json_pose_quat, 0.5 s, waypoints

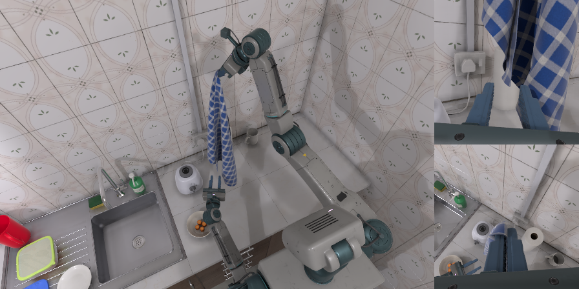R 724 -23 1681, 59 33 -73, 59 -80 11, 2. L 661 80 1099, 88 -48 -1, -48 -88 0, 30. Camera -10 277 2236, 60 -20 -77, -41 -91 -8
{"right": {"position": [0.724, -0.023, 1.681], "rotation": [0.062, -0.878, -0.310, -0.360], "gripper": 0.002}, "left": {"position": [0.661, 0.080, 1.099], "rotation": [0.176, 0.688, -0.177, 0.681], "gripper": 0.030}}

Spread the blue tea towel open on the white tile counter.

{"right": {"position": [0.723, -0.023, 1.682], "gripper": 0.000}, "left": {"position": [0.666, 0.074, 1.102], "rotation": [0.170, 0.688, -0.170, 0.685]}}
